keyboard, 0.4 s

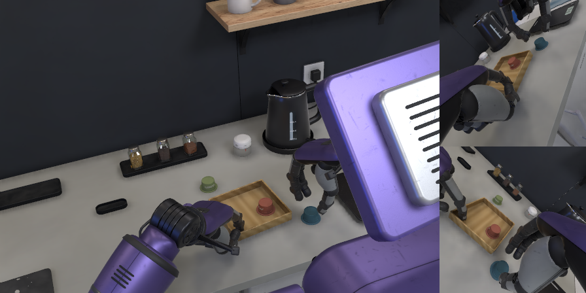R 192 993 1131, -3 100 3, -56 -4 82, 51, tips 26 43 217, 42 120 220, 11 121 219, -17 71 115, -37 68 104. L -76 1061 992, 3 100 8, -30 9 -95, 0, tips 57 -137 165, 50 -192 212, 9 -70 112, -18 -66 102, -39 -66 96. Camera 1069, -4 57 82, 100 7 0

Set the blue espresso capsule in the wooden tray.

R> f36 w1 z11 thumb 0 -2 0 index 0 2 0 middle 0 1 0 L> index 0 0 1
